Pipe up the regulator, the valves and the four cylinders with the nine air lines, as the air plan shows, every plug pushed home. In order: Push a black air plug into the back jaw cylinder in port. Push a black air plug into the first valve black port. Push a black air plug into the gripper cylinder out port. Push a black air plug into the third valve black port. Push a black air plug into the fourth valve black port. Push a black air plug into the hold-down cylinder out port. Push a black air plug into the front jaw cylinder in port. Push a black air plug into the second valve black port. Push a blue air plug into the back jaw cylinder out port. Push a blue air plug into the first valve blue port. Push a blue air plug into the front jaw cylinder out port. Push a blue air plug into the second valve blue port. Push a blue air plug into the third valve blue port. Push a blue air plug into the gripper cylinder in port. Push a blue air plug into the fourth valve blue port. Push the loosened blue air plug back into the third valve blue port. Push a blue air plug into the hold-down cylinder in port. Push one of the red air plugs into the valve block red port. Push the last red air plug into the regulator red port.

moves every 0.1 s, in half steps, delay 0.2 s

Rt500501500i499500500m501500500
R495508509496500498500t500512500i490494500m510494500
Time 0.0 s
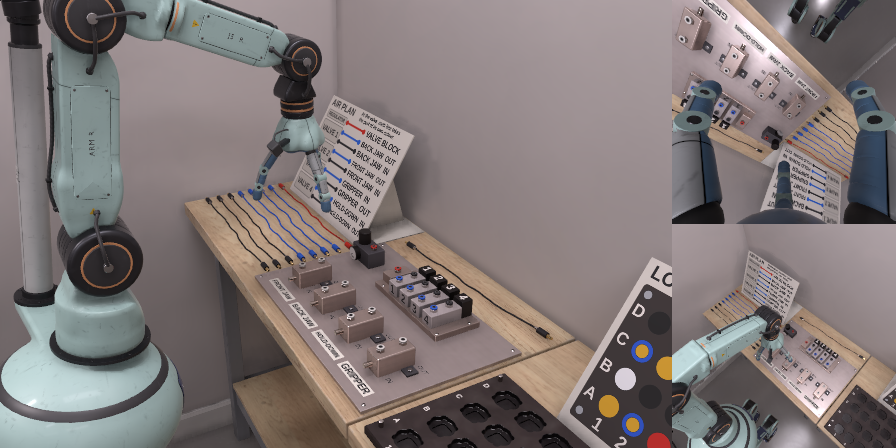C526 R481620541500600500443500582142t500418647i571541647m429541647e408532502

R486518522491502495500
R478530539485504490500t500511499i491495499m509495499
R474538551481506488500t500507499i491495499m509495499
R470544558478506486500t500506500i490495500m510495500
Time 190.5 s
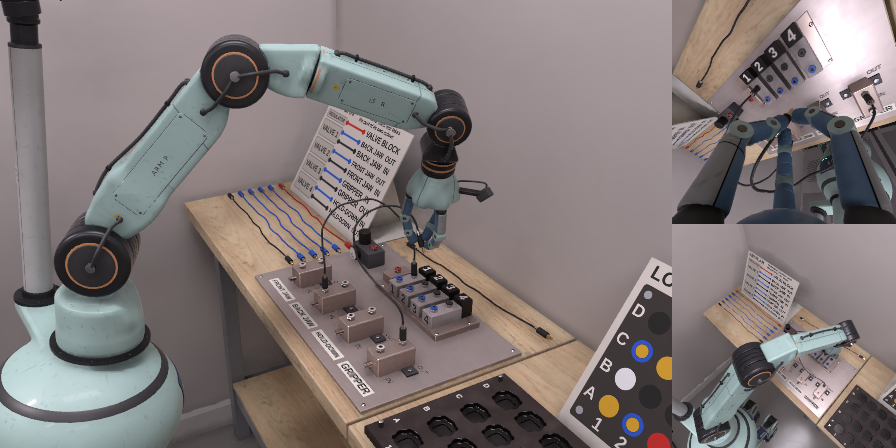C526 R540639527492596527428513432012t500497644i516510646m483511652e463557505

R518532500529520511500
R516538502527520511500
R516542502527520511500
R518542502527520511500
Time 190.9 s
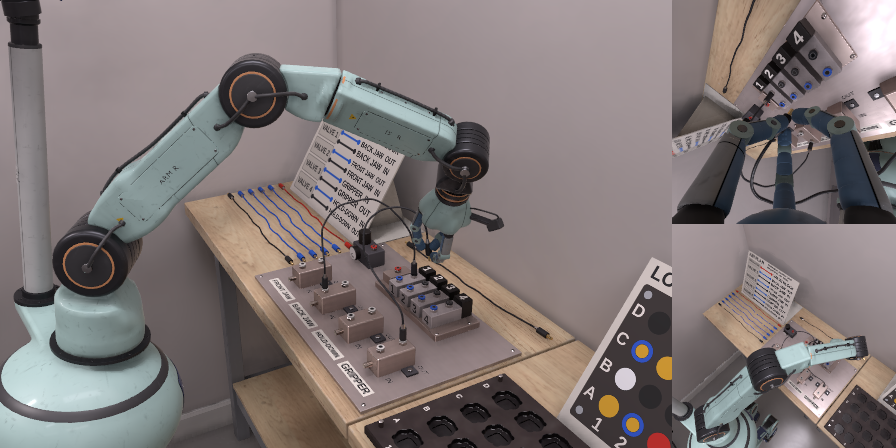C526 R544646528489587547417519447012t500497644i516510646m483510652e470564500

R516548502523516509500
R514550502515510506500
R510542501
R506532499502502500500
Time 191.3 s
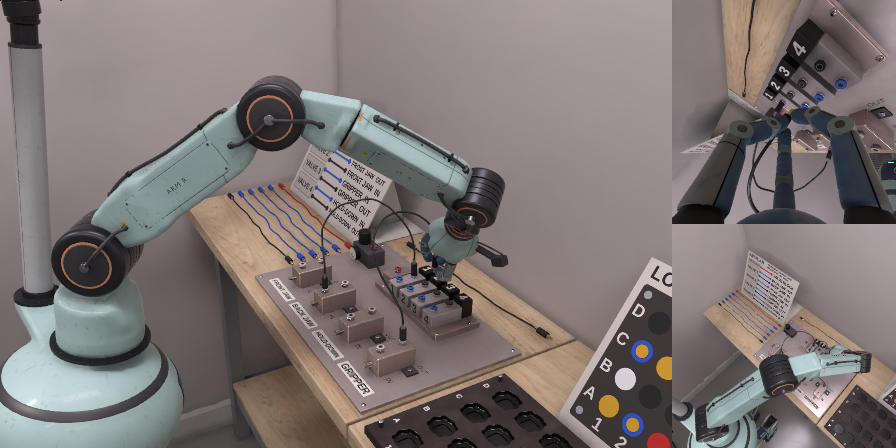C526 R548656529490577563410520461012t500497644i516510646m483510652e476572496

R502516500
hold
hold
hold
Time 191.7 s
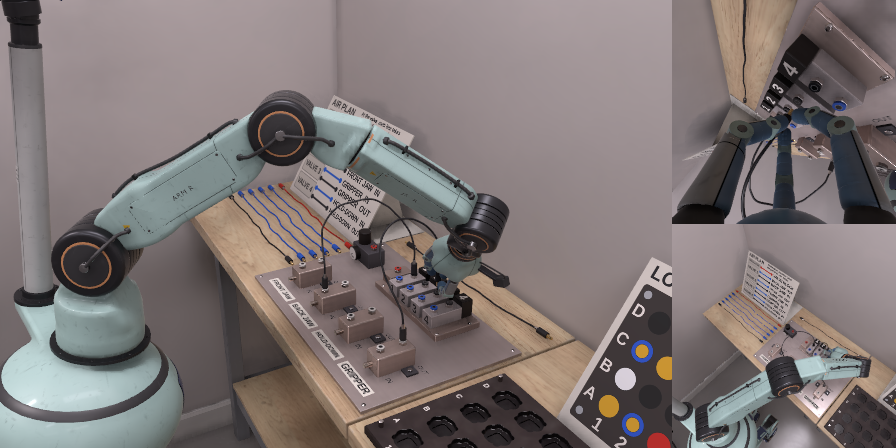C526 R549661529490576564410520462012t500497644i516510646m483510652e478574496

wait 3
R500504498
R502508498
R502510498
R502510498
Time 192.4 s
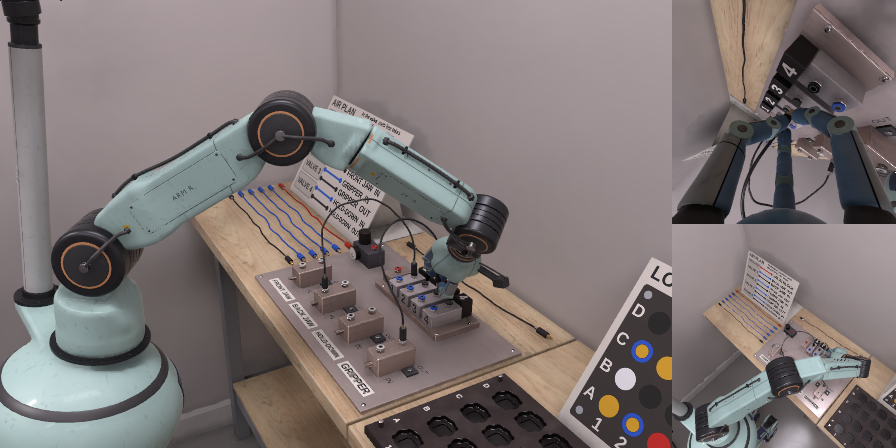C526 R549662529490576564410520462012t500497644i516510646m483510652e478575496

R500510498
R500510500
R498508502
R496506504
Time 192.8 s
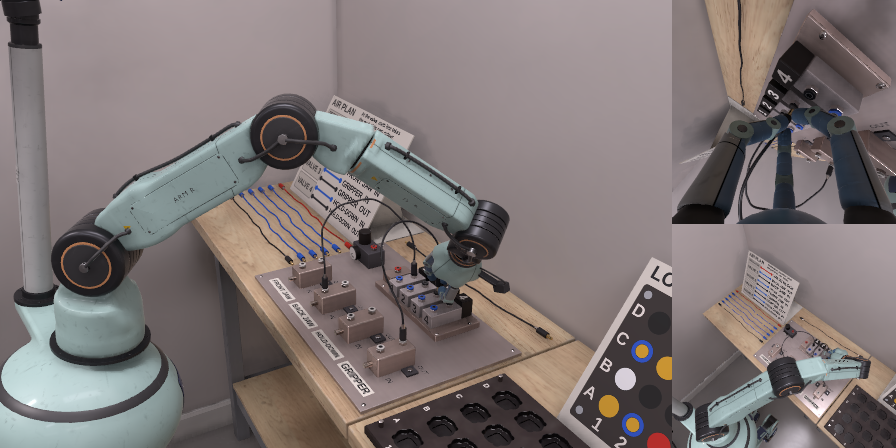C526 R549664529490576564410520462012t500497644i516510646m483510652e479576496

R496502504
hold
hold
hold
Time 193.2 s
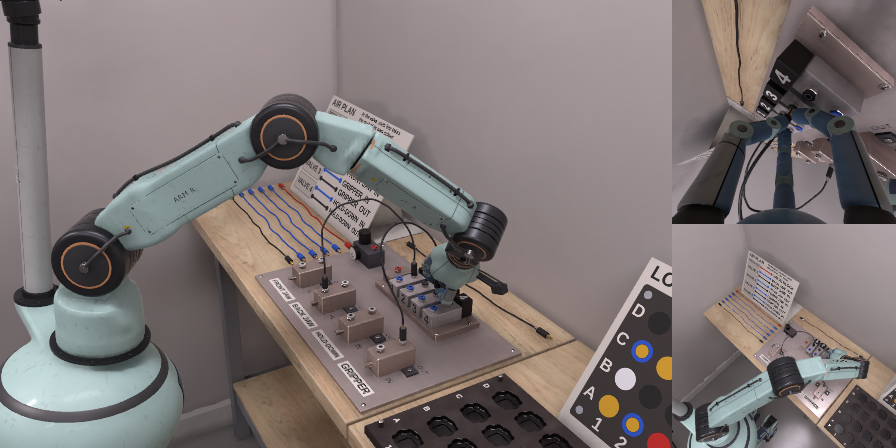C526 R549665529490576564410520462012t500497644i516510646m483510652e479576496

hold
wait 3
R500500502
R500502502
R500502502
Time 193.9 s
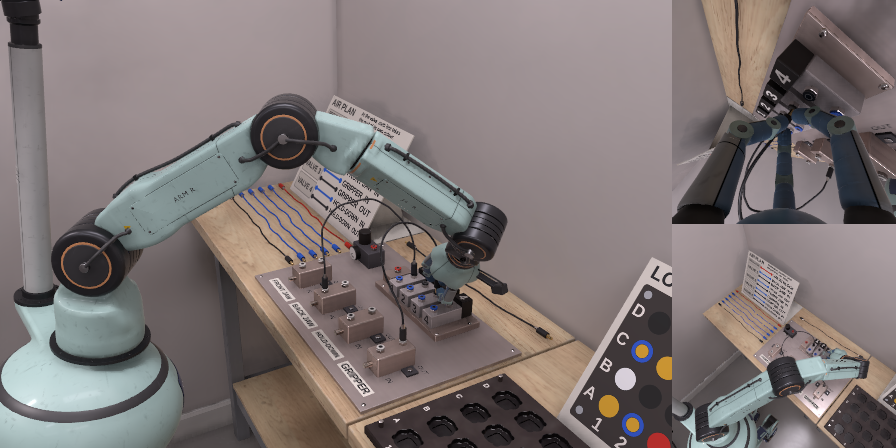C526 R549665529490576564410520462011t500497644i516510646m483510652e479576496

R500502502
R500504502t500493503
Rt500488505
Rt500484507
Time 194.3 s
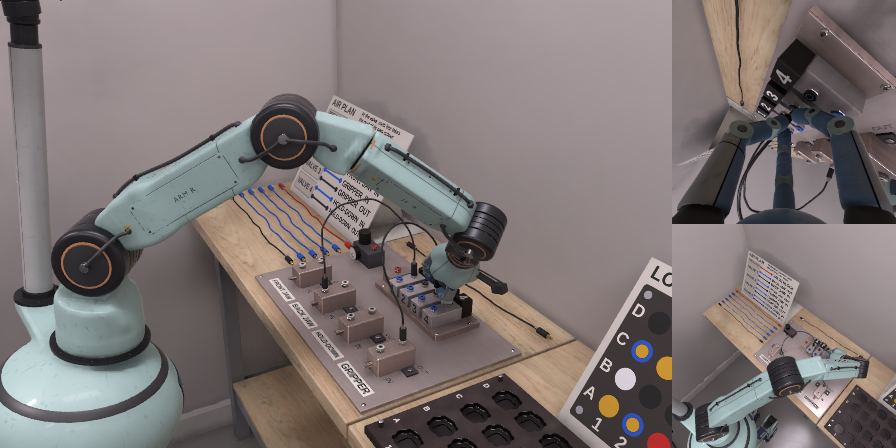C526 R549665530490576564410520462011t500497644i516510646m483510652e479576496

Rt500488505
Rt500498501
Rt500507497m502498499
Rt500510496
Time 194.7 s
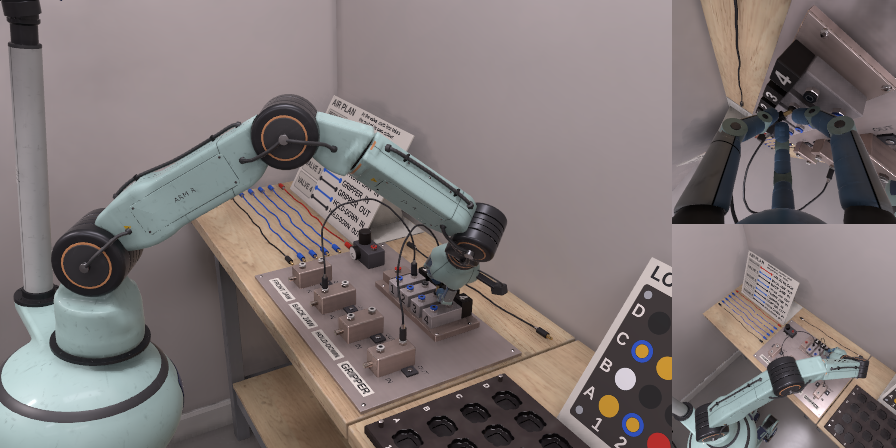C526 R549665530490576564410520462014t500481651i516510646m493501647e479576496

Rt500508497
Rt500505498
hold
hold
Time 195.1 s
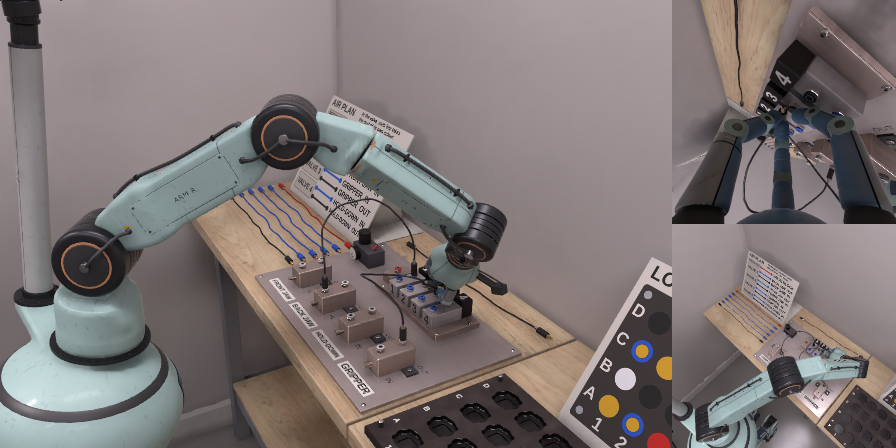C526 R549665530490576564410520462008t500489648i516510646m495501647e479576496

hold
hold
hold
hold
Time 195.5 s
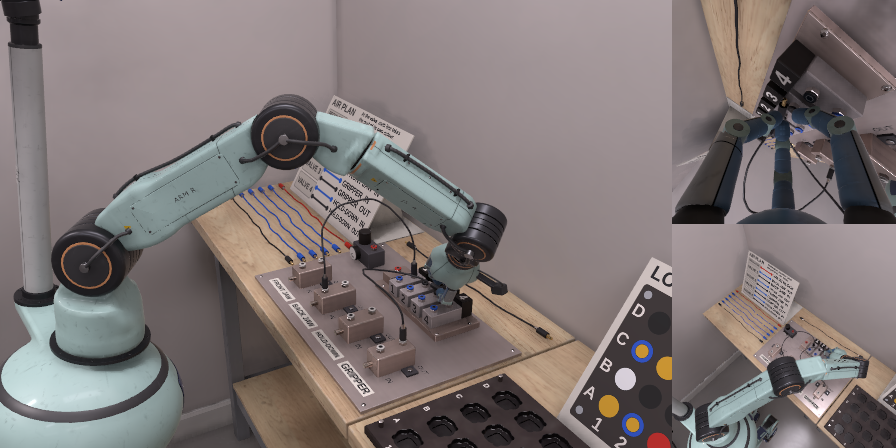C526 R549665530490576564410520462007t500489648i516510646m495501647e479576496

hold
hold
R502484500
R502468500
